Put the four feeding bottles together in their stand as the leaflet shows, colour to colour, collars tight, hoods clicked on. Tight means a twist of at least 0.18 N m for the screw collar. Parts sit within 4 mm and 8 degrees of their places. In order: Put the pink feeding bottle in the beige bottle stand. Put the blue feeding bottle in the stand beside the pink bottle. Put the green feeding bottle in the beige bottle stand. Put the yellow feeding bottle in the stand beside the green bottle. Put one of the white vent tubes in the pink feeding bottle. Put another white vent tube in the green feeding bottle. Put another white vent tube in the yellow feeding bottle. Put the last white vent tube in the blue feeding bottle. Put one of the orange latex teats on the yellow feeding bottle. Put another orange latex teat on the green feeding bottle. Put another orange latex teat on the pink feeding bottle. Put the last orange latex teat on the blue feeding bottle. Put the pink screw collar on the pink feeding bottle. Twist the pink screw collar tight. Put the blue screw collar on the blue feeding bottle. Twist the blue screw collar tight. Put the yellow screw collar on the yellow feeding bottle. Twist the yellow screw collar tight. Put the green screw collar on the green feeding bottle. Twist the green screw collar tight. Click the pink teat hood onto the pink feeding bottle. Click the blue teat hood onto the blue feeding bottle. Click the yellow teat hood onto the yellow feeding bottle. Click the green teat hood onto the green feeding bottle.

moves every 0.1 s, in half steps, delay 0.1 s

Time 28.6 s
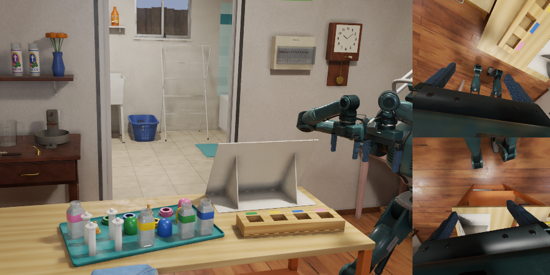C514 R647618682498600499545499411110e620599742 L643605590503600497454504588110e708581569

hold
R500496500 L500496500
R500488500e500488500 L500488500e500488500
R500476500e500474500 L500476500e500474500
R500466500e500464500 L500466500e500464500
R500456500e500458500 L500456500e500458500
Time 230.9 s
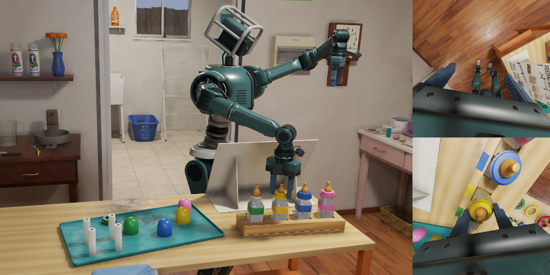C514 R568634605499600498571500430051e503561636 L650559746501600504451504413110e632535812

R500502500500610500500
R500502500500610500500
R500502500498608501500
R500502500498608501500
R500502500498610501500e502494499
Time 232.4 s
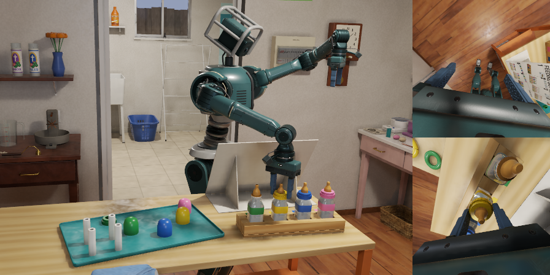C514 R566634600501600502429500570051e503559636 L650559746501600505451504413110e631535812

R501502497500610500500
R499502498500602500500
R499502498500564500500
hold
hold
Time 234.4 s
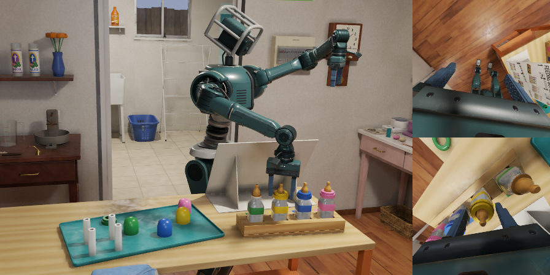C514 R568635599500600502402499518062e503560636 L650559746501600505451504413110e632535812

R500500500500398500500
R500500500500398500500
R500498500500398500500
R500500500500398500500
R500500500500396500500
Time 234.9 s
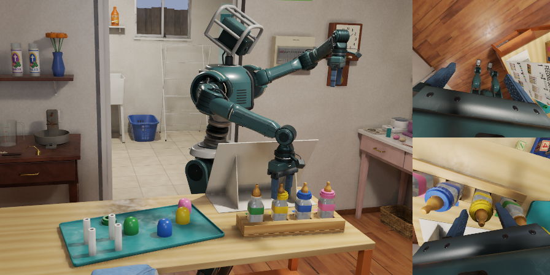C514 R570635601498600501430499428062e503561636 L650559746501600505452504413110e632534812

R500498500500398500500e500496500 Le498500501
R500498500500398500500
R500498500500398500500
R498502501500398500500
R500502500500396500500
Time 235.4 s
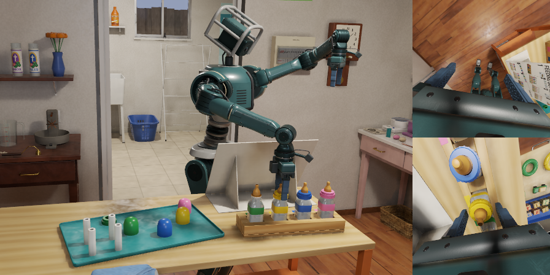C514 R569634604498600499520499402062e503562636 L650559746501600505451504413110e631534812

R499500498500420500479
R499498498500464500500
R500500500500492500500
hold
hold
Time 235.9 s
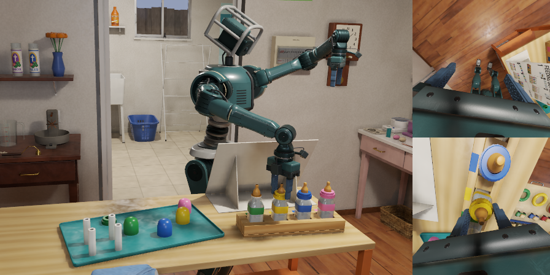C514 R568634605499600498562499422050e502563636 L650559746501600505451504413110e631534812

hold
R500502500500524500500
R500502500500570500500e504494501
R500502500500600500500e504492501
R500502500500608500500e502496499
R500502500502610499500e502500499
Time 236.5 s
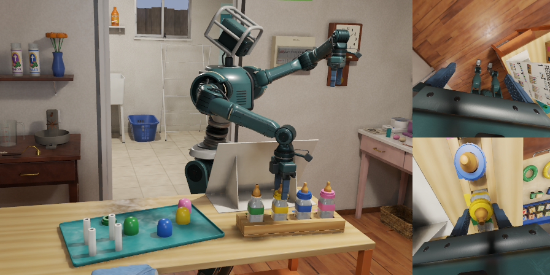C514 R569634604498600499512499401050e503562636 L650559747501600504451504413110e631535812

R500502500499610498500e502498499
R503502501499610498500e500498500
R502502499499610498500
R502502499499608498500
R502502499499610498500
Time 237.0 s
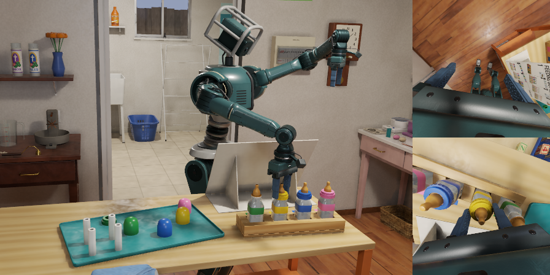C514 R569635601498600501420499440050e503561636 L650559746501600504451504413110e631535812

R501502497499610498500
R501502497499610498500
R501502497499610498500e502494499
R503502497497610499500e503490501
R503502497497610499500e500496500
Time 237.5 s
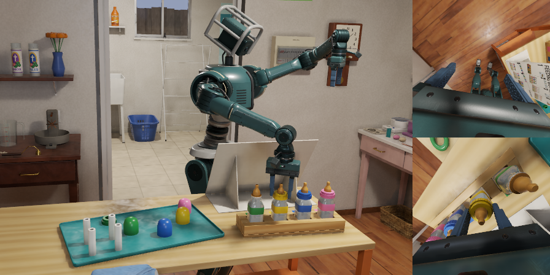C514 R567635600499600503408498540050e503561636 L650558747501600504452504413110e632534812

R501502497497610499500e498498501
R501502496497610499500
R501502496497610499500
R501502496497584499500
R499502496497540499500
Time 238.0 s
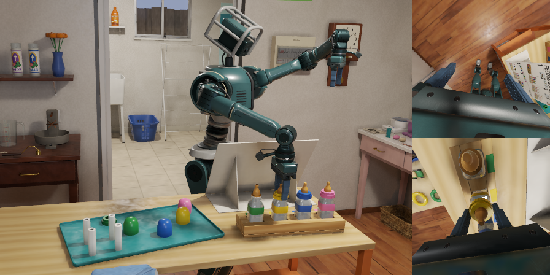C514 R565635601501600502486498599050e504560636 L650559747501600504451504413110e631535812

hold
hold
R501502497496500499515
R501502497496500499512
R499500498
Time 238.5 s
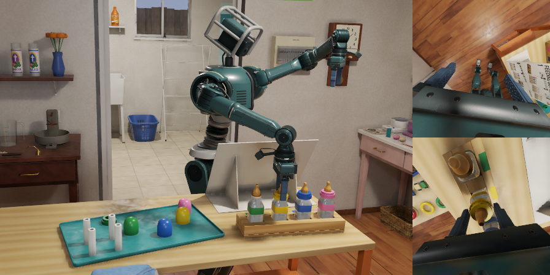C514 R565635601502600501496499600059e504560636 L650559746501600505451504413110e631535812

hold
R500500500500492500500
R500500500500454500500
R500500500500412500500
R500500500500394500500e502498499
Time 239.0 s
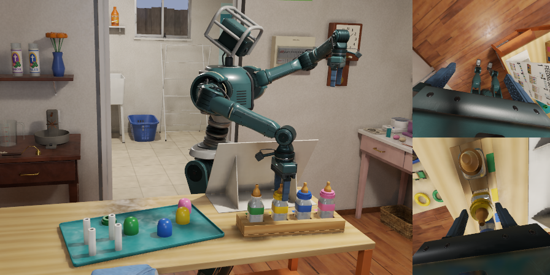C514 R565635600502600501472500596062e503560636 L650559746501600505451504413110e631535812

R500500500500392500500
R501500502500390500500
R498502501501390502500
R500500500500390500500
R500498500500390500500
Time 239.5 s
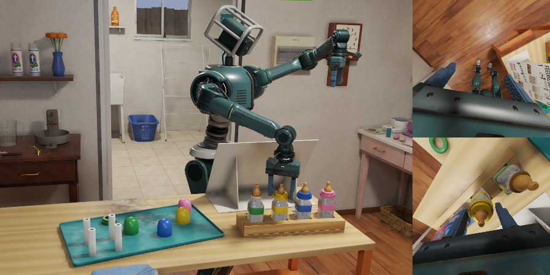C514 R567635599500600502403499524062e503561636 L650559746501600505452504413110e631534812

R500500500500390500500e500500500
R502500499500390500500e503496501
R500500500500390500500
R502498499500390500500
R500500500500392500500
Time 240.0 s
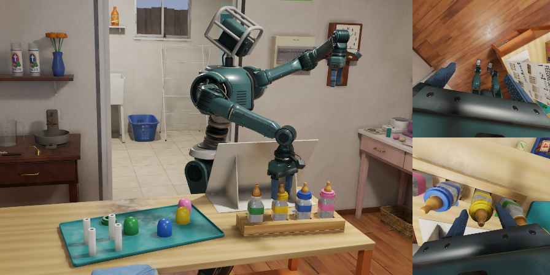C514 R570635601498600501431499428062e503561636 L650559746501600504452504413110e631535812

R500502500500390500500
R500500500500390500500
R500500500500390500500e500496500
R500500500500390500500
R500500500500392500500
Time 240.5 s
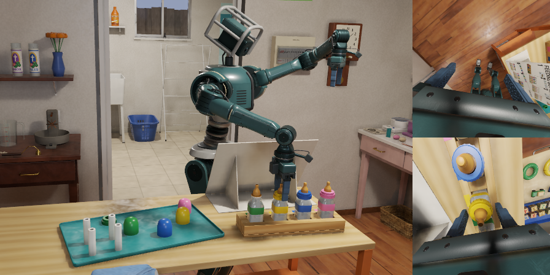C514 R569635604498600499528499404062e503562636 L650559746501600505451504413110e631535812

R500502500500392500500
R500500500500398500478
R500500500500436500500
hold
R500500500
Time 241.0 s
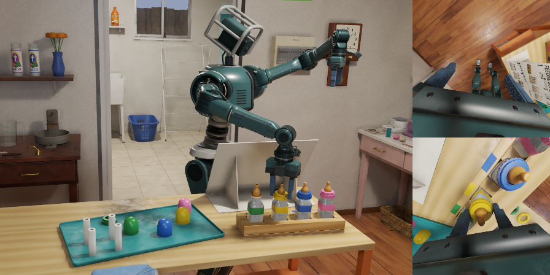C514 R567635605500600497589499454051e502563635 L650559746501600505452504413110e632534812

R500500500500508500500
R500500500500546500500
R499500498500588500500e504494501
R499500498500606500500e504492501
R500500500500608500500e502496499
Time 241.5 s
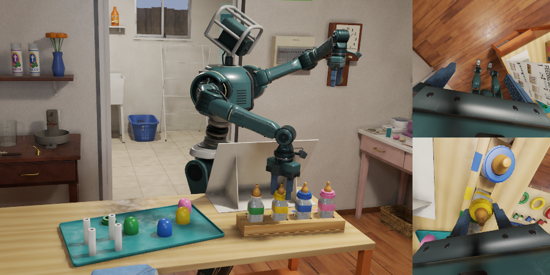C514 R568635605499600498559500420050e503562636 L650559746501600504452504413110e631534812

R500500500500610500500e500498500
R500502500500610500500e501496502
R502502499500610500500
R502502499498610501500
R502502499500610500500
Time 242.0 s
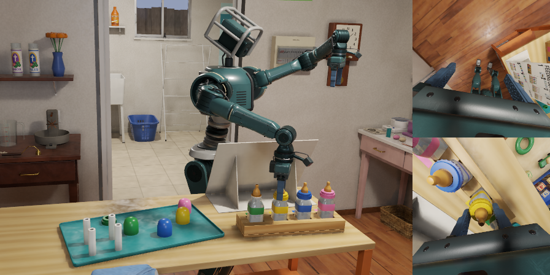C514 R570635602497600501460500408050e503562636 L650559747501600504452504413110e631535812

R500502500499610498500
R500502500499610498500
R500502500500610500500e502494499
R502502499500610500500e504490501
R502502499499608498500
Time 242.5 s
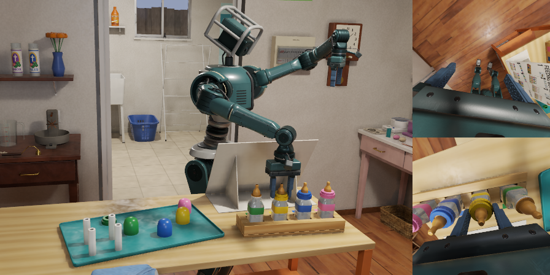C514 R568635600499600502401499488050e503561636 L650558746501600505451504413110e631535812

R502502499499610498500
R502502499499610498500
R502502499499610498500
R501502497499602498500
R501500497497562499500
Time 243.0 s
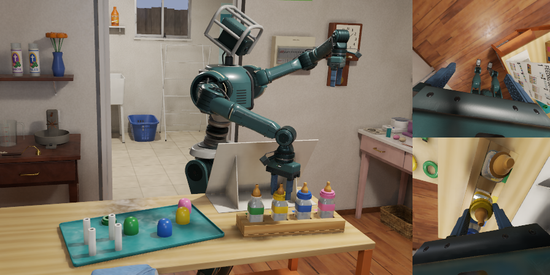C514 R566635600501600502439499580050e504561636 L650559747501600504452504413110e632534812

R501500497497524499500
hold
Re503490501
hold
hold
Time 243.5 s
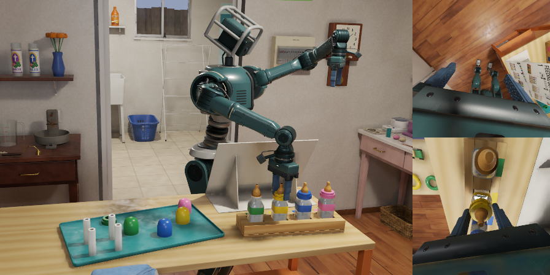C514 R565635600502600502454499589050e504560636 L650559747501600504451504413110e631535812

hold
R499500498498504501515
hold
hold
hold
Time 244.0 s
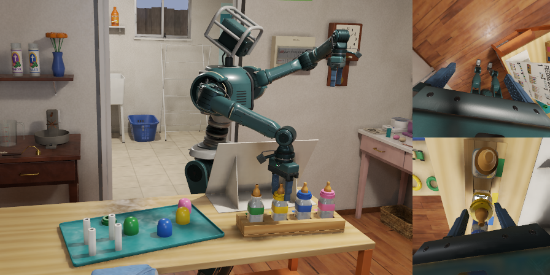C514 R565635600501600501455499589063e504560636 L650559746501600504451504413110e631535812

R500496500500502500500
R499474498
R495448498
R478428499500496500500
R456422503500490500500
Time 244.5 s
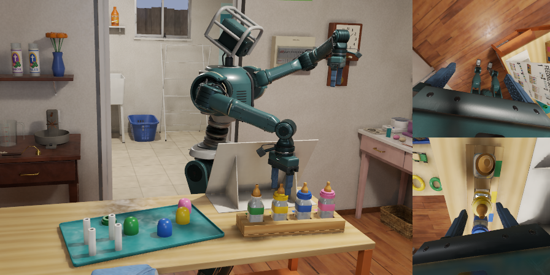C514 R564628600501600501455500589065e502558636 L650559746501600505451504413110e631535812

R418440501500480500500
R386466500500470500500
R371490501503462501500
R369508501501454502500
R371520501501450502500
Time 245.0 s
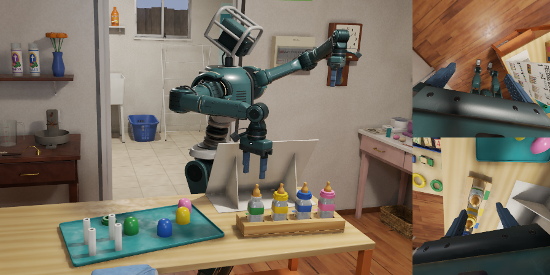C514 R538616600501600502434500575065e477562640 L650559746501600504451504413110e631535812

R368526499501446502500
R364528499500442500500
R364528499500442500500e425548564
R365530503501442502500e436542565
R367532502501440502500e444532564
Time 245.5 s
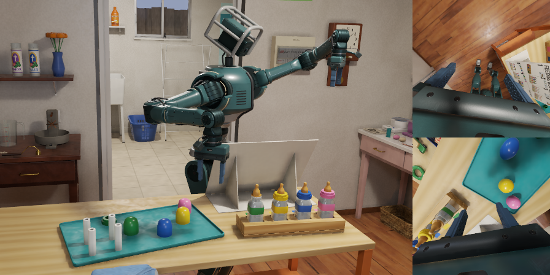C514 R502623600501600502405500531065e453576656 L650559746501600504451504413110e631535812

R369530501501438502500e453520561
R371530501500438500500e460512556
R370528499500440500500e467506550
R370524499499444503500e472504542
R367524502499446503500e477500538
